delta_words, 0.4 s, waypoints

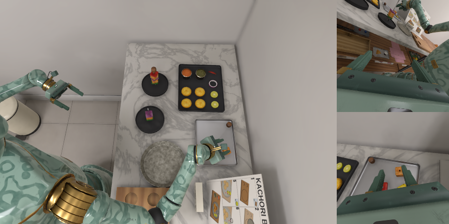R 265 953 241, 71 62 32, 40 0 -91, 47. L -474 971 483, 84 33 -43, -30 -39 -87, 110. Base. Camera 1039, 1 92 40, 100 -1 0

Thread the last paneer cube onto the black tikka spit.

R right 29 down 40 near 6 cw 7 L right 0 B500500500
